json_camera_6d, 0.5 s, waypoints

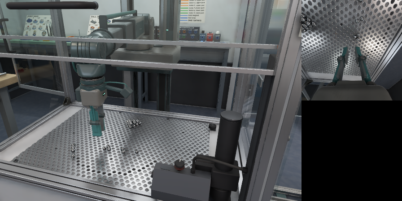R -153 82 626, 1 92 40, -11 39 -91, 19. Camera 382, 0 -92 -39
{"arm": {"position": [-0.153, 0.082, 0.626], "rotation": [0.994, 0.033, -0.102, -0.107, 0.394, -0.913], "gripper": 0.019}}

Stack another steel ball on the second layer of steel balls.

{"arm": {"position": [-0.207, 0.113, 0.575], "rotation": [0.975, 0.080, -0.205, -0.220, 0.386, -0.896], "gripper": 0.019}}
